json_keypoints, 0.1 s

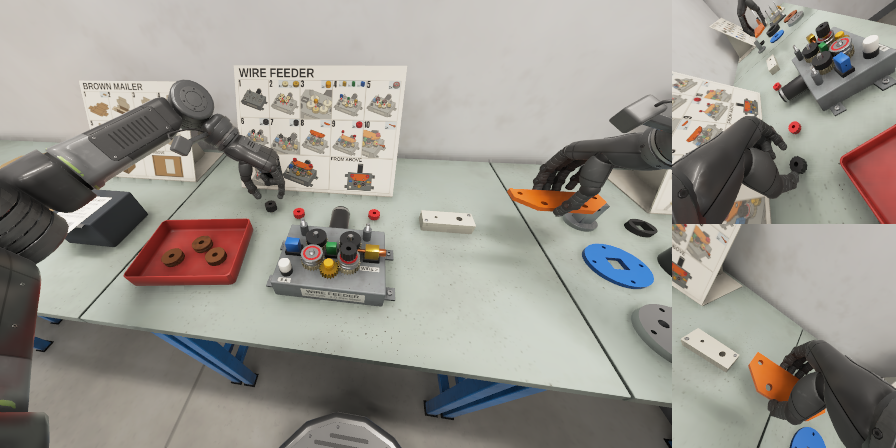R 545 -322 119, -1 9 -100, 100 5 0, 47, tips 15 16 124, 21 78 125, 4 77 125, -13 77 122, -27 74 109. L 582 240 51, 0 0 -100, -13 99 0, 23, tips 15 -21 124, 15 -73 126, 7 -44 74, -10 -40 66, -22 -39 59. Base. Head 8 35. Camera 170 12 394, 69 11 -72, 14 -99 -3
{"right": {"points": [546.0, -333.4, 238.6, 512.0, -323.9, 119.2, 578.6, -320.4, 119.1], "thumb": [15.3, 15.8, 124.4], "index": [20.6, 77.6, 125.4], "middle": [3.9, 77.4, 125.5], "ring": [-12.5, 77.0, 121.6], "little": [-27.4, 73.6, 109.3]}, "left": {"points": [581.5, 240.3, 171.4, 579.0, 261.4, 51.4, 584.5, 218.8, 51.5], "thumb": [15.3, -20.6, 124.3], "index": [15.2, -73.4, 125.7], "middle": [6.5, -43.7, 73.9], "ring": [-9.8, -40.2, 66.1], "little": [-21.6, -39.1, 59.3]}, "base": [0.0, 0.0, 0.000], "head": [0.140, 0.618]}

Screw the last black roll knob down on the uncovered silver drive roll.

{"right": {"points": [545.9, -333.3, 239.2, 519.4, -323.4, 119.7, 571.0, -320.7, 119.7], "thumb": [16.0, 36.8, 120.4], "index": [21.2, 66.6, 124.2], "middle": [4.2, 70.5, 124.2], "ring": [-12.3, 74.4, 121.2], "little": [-27.3, 73.5, 109.3]}, "left": {"points": [580.9, 240.5, 167.3, 578.4, 261.7, 47.3, 583.9, 218.9, 47.4], "thumb": [15.5, -20.4, 124.3], "index": [15.2, -73.5, 125.7], "middle": [6.5, -43.8, 73.6], "ring": [-9.8, -40.2, 66.2], "little": [-21.5, -39.1, 59.3]}, "base": [0.1, 0.0, 0.001]}
